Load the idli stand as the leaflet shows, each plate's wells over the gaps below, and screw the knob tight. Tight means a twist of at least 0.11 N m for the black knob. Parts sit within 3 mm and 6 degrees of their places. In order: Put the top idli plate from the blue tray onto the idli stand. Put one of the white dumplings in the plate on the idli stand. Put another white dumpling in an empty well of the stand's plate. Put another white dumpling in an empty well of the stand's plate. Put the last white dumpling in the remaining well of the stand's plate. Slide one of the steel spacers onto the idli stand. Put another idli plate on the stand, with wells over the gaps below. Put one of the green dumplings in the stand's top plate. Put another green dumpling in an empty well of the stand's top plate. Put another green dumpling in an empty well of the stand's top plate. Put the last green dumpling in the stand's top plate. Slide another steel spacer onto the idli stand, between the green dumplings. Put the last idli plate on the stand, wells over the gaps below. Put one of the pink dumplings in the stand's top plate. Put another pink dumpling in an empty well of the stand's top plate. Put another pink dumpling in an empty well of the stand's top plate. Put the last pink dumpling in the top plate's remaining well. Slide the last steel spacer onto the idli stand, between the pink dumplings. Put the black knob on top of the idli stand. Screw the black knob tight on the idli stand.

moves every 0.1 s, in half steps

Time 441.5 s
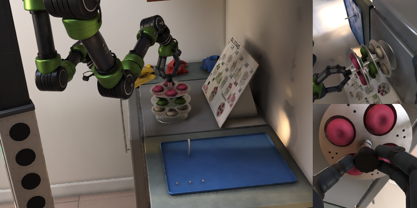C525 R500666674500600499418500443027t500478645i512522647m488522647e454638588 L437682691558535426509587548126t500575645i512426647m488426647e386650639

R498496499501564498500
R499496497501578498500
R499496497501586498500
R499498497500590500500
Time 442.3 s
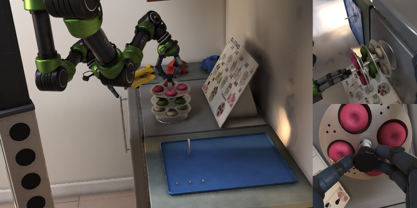C525 R500666673500600500403500525026t500478645i512521647m488521647e455632598 L437682691558535426509587548126t500575645i512426647m488426647e386650639

R499496497500550500500
R499498497500530500500
R499498497500516500500
hold
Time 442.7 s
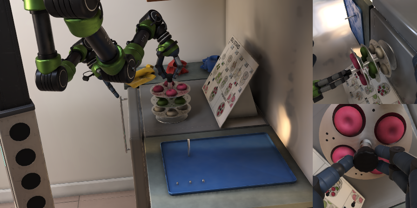C525 R500666673500600500409500541026t500478645i512521647m488521647e456629601 L437682691558535426509587548126t500575645i512426647m488426647e386650639

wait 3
Rt500503499i500498499m500498499
Rt500499500i500499500m500499500
Rt500498500i500502500m500502500
Rt500497500i500503500m500503500
Rt500496500i500504500m500504500
Ri500504500m500504500
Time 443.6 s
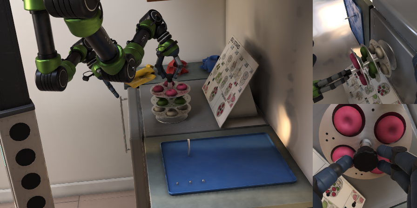C525 R500666674500600499409500542033t500474646i512524647m488524647e456629601 L437682691558535426509587548126t500575645i512426647m488426647e386650639

hold
hold
R498498496500492500500
R499498497501478498500
R499498497501450498500
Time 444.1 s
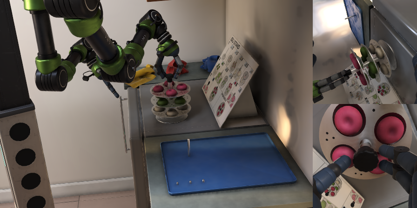C525 R500666674500600499408500538037t500473646i512527647m488526647e456629601 L437682691558535426509587548126t500575645i512426647m488426647e386650639

R499498497503416499500
R499498497502386501500
R501498498502368501500
R501498498501370498500
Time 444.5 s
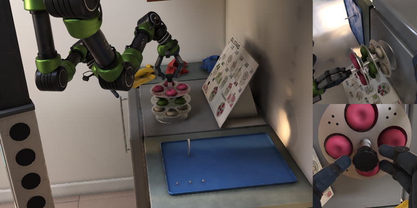C525 R500666674499600500401499487037t500472646i512527647m488526647e454635594 L437682691558535426509587548126t500575645i512426647m488426647e386650639

R501498498502386497500
R501498498502414497500
R501498498
R500498500503476499500
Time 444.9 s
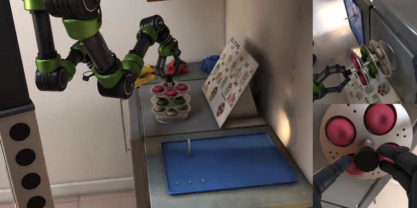C525 R500666674500600500421500439037t500472646i512527647m488526647e454638588 L437682691558535426509587548126t500575645i512426647m488426647e386650639

R499498497502492501500
hold
hold
hold
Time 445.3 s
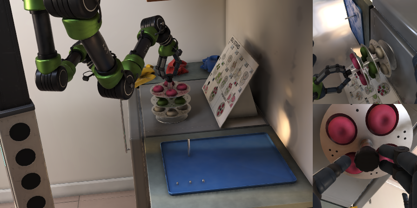C525 R500666674500600500423500436037t500472646i512527647m488526647e455638587 L437682691558535426509587548126t500575645i512426647m488426647e386650639

Rt500505500i500494500m500494500
hold
Rt500505500
Rt500505500m500499500
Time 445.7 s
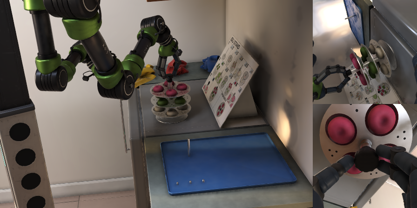C525 R500666674500600500423500436028t500478646i512522647m488523647e455638587 L437682691558535426509587548126t500575645i512426647m488426647e386650639

Rt500505500i500499500
Rt500502499i500497499m500497499
Rt500504498i500494498m500494498
Rt500504498i500493498m500493498
R499498497500506500500
R499498497500518500500
R498498496500536500500t500505499
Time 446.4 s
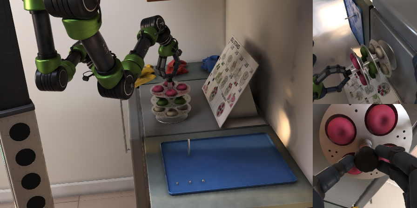C525 R500666674500600500421500439026t500479645i512522647m488522647e455638587 L437682691558535426509587548126t500575645i512426647m488426647e386650639

R498498496500556500500
R498498496500572500500
R498498496500582500500
R498498496500588500500
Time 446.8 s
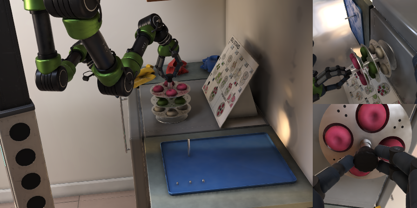C525 R500666674499600500405500468026t500478646i512521647m488521647e454636591 L437682691558535426509587548126t500575645i512426647m488426647e386650639

R498498496500590500500
R498498496498588499500
R498500496498584499500
R498498496498572499500
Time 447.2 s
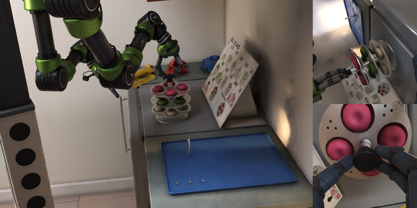C525 R500666673500600500401500515026t500478646i512521647m488521647e455632597 L437682691558535426509587548126t500575645i512426647m488426647e386650639

R498498496500558500500
R498498496500540500500
hold
Rt500506498i500497499m500496499
